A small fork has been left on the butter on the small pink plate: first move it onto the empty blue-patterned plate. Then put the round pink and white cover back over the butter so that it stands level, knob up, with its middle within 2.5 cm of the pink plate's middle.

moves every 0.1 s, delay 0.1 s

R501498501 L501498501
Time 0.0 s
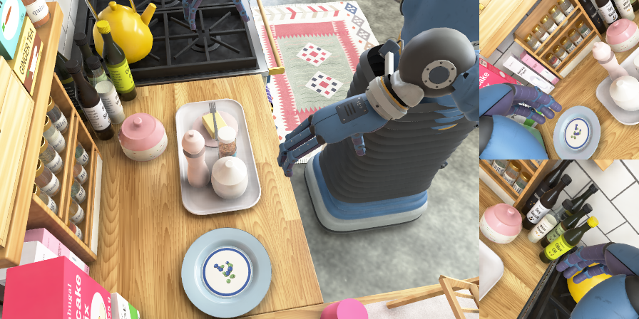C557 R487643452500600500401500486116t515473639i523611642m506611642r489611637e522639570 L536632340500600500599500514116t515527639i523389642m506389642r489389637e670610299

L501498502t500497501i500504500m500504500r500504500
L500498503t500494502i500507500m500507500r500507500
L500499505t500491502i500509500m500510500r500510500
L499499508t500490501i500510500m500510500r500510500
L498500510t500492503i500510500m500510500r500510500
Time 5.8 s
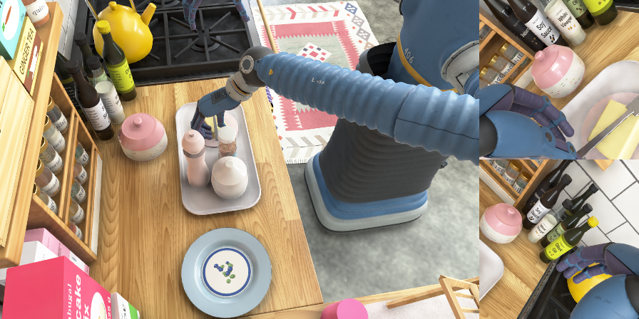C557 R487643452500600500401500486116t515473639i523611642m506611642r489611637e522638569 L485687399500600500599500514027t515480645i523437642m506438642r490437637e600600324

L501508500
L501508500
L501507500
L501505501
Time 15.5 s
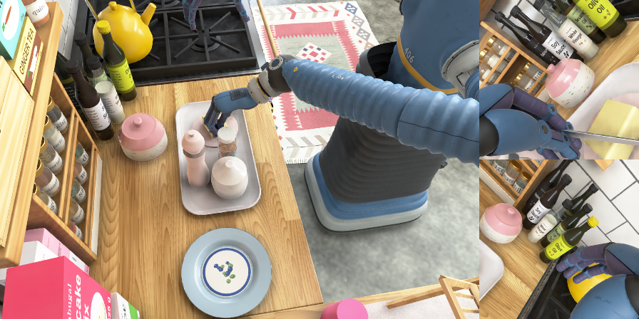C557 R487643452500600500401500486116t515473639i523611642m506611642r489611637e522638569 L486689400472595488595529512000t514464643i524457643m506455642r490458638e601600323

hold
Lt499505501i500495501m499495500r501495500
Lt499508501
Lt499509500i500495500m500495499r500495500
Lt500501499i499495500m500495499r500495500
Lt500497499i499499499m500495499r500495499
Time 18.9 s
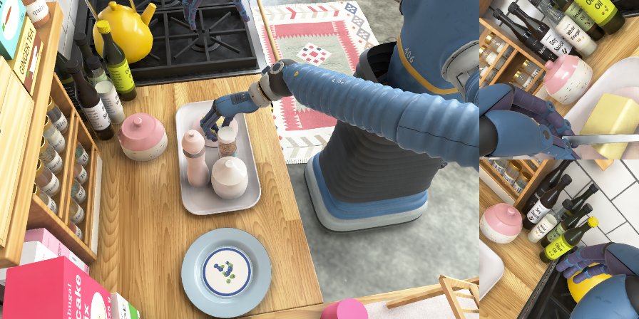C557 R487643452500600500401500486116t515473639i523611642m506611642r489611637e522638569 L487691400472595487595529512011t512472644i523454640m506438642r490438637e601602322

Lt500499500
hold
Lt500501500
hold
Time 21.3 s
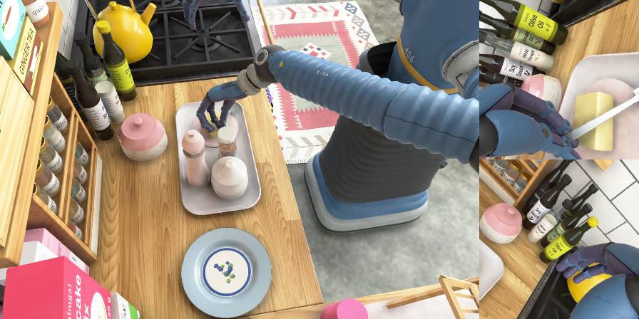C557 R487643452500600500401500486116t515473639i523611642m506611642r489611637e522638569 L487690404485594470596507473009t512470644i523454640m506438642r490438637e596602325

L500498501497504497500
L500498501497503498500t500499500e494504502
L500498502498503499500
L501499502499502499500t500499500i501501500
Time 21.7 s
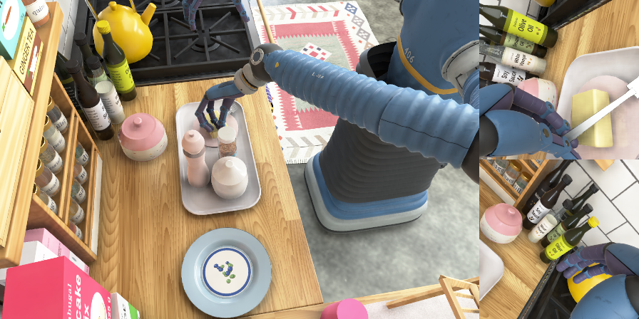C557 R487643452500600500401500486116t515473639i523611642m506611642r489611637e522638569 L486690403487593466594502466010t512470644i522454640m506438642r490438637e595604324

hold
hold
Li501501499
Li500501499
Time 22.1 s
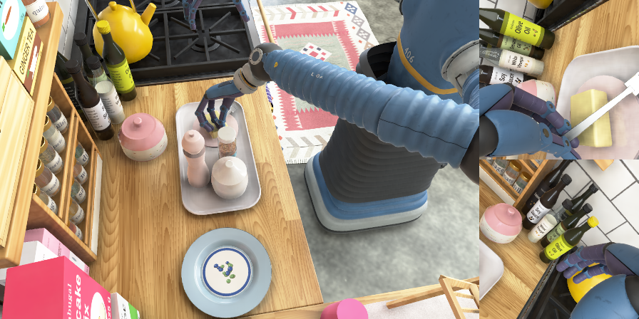C557 R487643452500600500401500486116t515473639i523611642m506611642r489611637e522638569 L486690403487593466594500465009t512470644i523454641m506438642r490438637e594604324

Li499501499
L501498501499500500500
L501498502i498500499
L500498504i499500500
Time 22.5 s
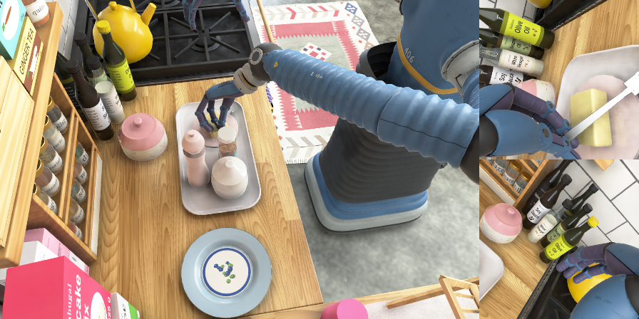C557 R487643452500600500401500486116t515473639i523611642m506611642r489611637e522638569 L486690403487593465594500465009t512470644i522454640m506438642r490438637e594604325

L500497505t500499500
L500497506499500501500i501500501
L500498507i501500501
L500498509498500500500t500501500i501501501
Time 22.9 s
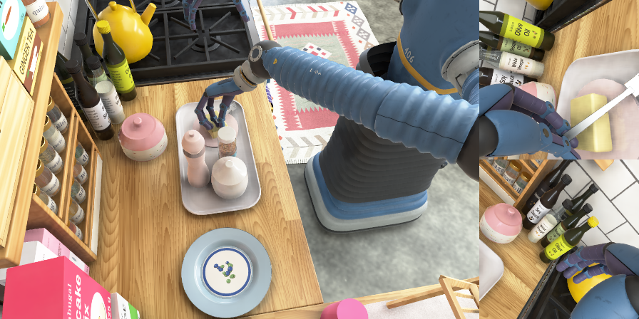C557 R487643452500600500401500486116t515473639i523611642m506611642r489611637e522638569 L486690405486593465594500465009t512470644i522453641m506438642r490438637e593603326

L500498510498500500500t500501500i500501500
L500498510498500501500i500500499e490503506
L501499508e490509502
L501499507e490511501
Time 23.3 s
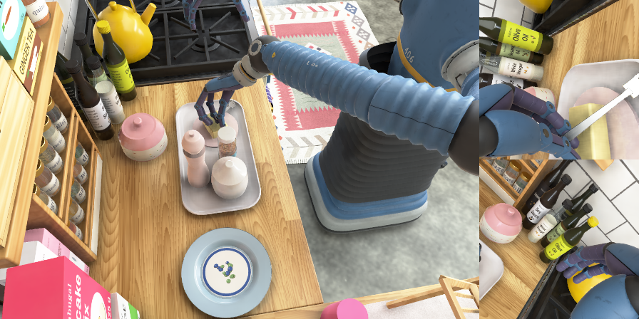C557 R487643452500600500401500486116t515473639i523611642m506611642r489611637e522638569 L485690409486592462594500465009t512470644i522454640m506438642r490438637e591603329

L501498507499500501500e490511501
L501499506e491510501
L501498504e494506501
hold
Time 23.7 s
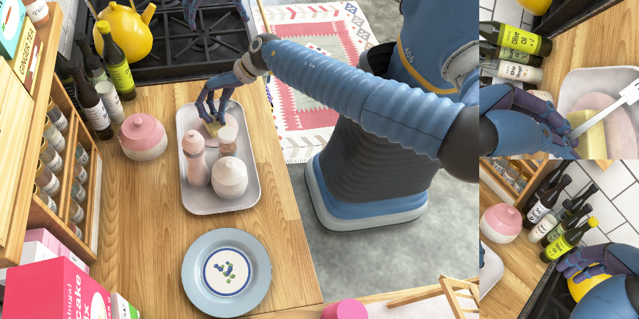C557 R487643452500600500401500486116t515473639i523611642m506611642r489611637e522638569 L485690411485591461594500465010t512470644i523453640m506438642r490438637e588606328

hold
hold
L501499502499500500500
L501498503498501500500
L502498504498501501500
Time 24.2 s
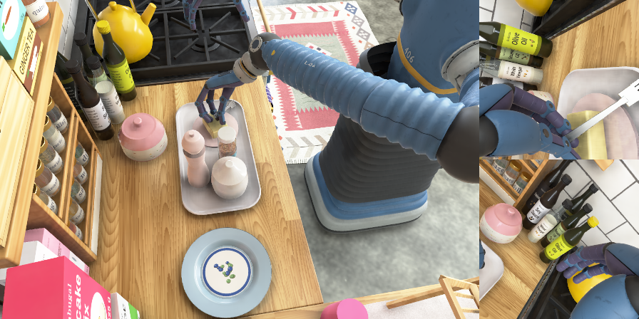C557 R487643452500600500401500486116t515473639i523611642m506611642r489611637e522638569 L485690411485591461594500465010t512471644i523453640m506438642r490438637e588606329

L503498505498501501500
L504498506497502501500
L504498507496503502500
L504498508496503502500
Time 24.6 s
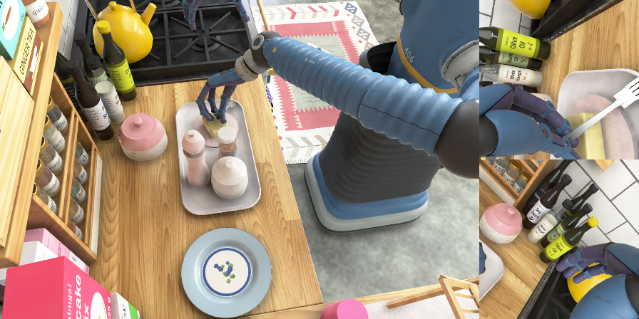C557 R487643452500600500401500486116t515473639i523611642m506611642r489611637e522638569 L486690412483589458593500463010t512471644i523453640m506438642r490438637e587605330

L504497508495502502500i499501500
L504497508495502502500i499502500e492503505
L504497508495503502500e491509502
L504498507496503502500t500499500e491511501
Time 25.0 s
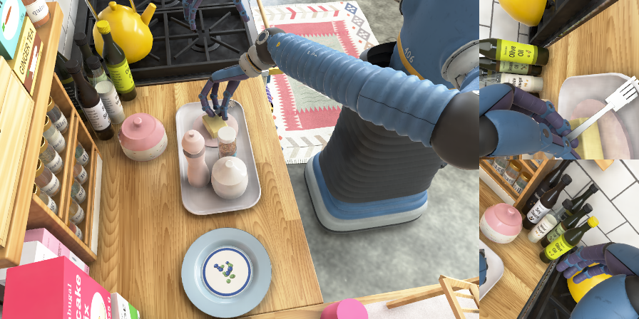C557 R487643452500600500401500486116t515473639i523611642m506611642r489611637e522638569 L487690415479586453591500459010t512471644i522454641m506438642r490438637e586604332

L504498507496502502500i500501499e492509500
L504498506497502502500t500498500i501501499
L504498505497502501500i501500499
L504498504t501497500i501499499
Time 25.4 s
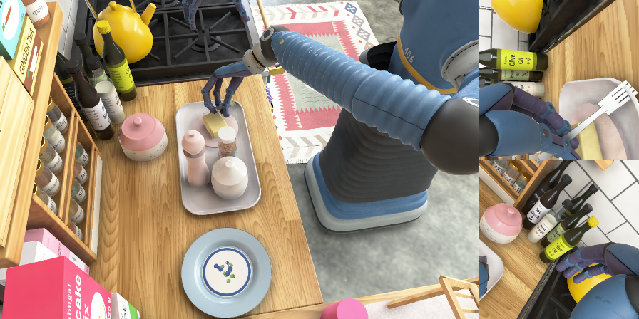C557 R487643452500600500401500486116t515473639i523611642m506611642r489611637e522638569 L488689417475582449590501456009t512470644i522455640m506438642r490438637e583606332

L503498503i501498499
L502498502499500500500i500499500
L501498501i499500501
Lt500501500i498504500
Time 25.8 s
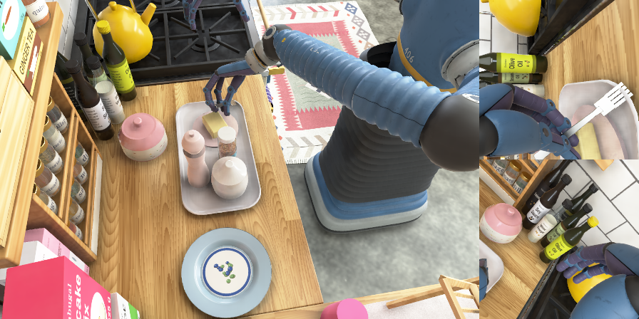C557 R487643452500600500401500486116t515473639i523611642m506611642r489611637e522638569 L489689418474581448589500455008t513468644i523453639m506438642r490438637e583605333

Lt500502500i499502501
Lt499502500
Lt499502500m501505501r500506500
Li500500499
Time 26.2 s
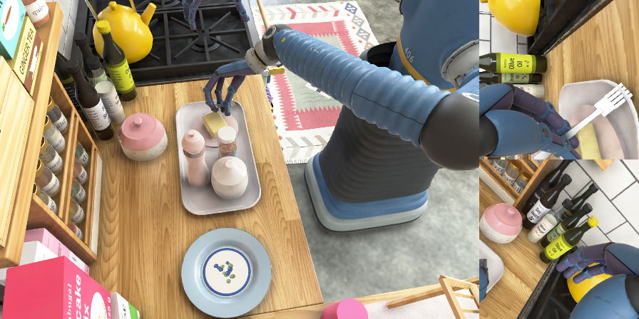C557 R487643452500600500401500486116t515473639i523611642m506611642r489611637e522638569 L489689418474581448589500455009t512470644i522454641m506438642r490438637e583605334

Lt501500500m500505501
Lt500499500m500506500
Lm500507499
Lm500506499
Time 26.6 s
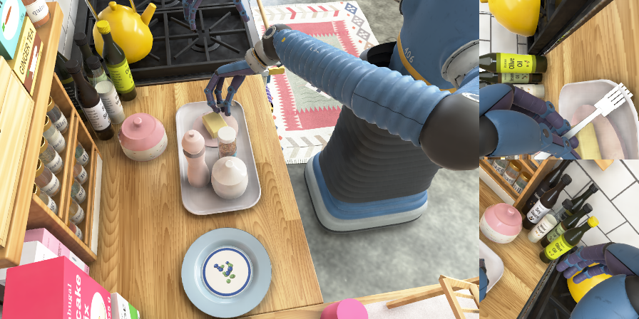C557 R487643452500600500401500486116t515473639i523611642m506611642r489611637e522638569 L489689418474581448589500455006t512471644i522454640m506445643r490444637e583605333

hold
hold
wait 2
Lt501495499m499503497
Lm499503497
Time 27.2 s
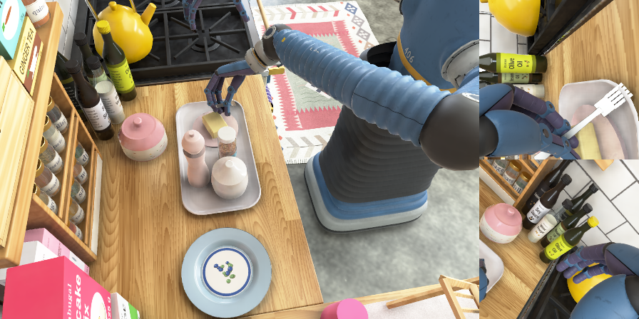C557 R487643452500600500401500486116t515473639i523611642m506611642r489611637e522638569 L489689418474581448589500455003t512470644i522454640m506451642r490444637e583605333

Lt501496500m500502499
Lt501497500
Li500502500
Lt501496500i500503500
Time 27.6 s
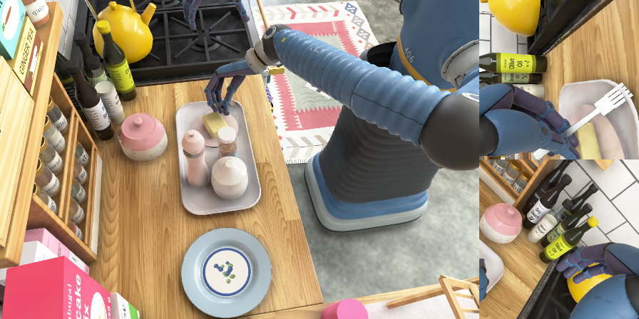C557 R487643452500600500401500486116t515473639i523611642m506611642r489611637e522638569 L489689418474581448589500455000t513466644i522453641m506453641r490444637e583605333

Lt501496499i500504499
Lt501495499
Li499504497
Lt500497500i498503498
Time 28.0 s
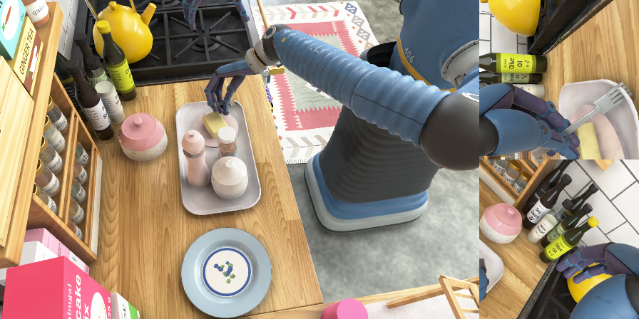C557 R487643452500600500401500486116t515473639i523611642m506611642r489611637e522638569 L489689418474581448589500455000t514464643i523454641m506453641r490444637e583605333

Lt500499500i498502498
Lt500501500i498503498
Li499501499
Li500501500
